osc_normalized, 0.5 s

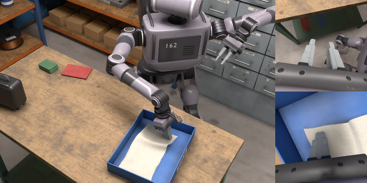R 612 -165 22, 20 19 -96, 69 -72 0, 0. L 334 156 199, 22 -60 -77, -94 -34 -1, 29. Camera 1512 -472 1146, -73 13 -67, 17 99 1

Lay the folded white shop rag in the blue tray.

[0.036, 0.020, 0.111, -0.014, 0.003, -0.026, 0.68, 0.000, 0.000, 0.000, 0.000, 0.000, 0.000, 0.38]
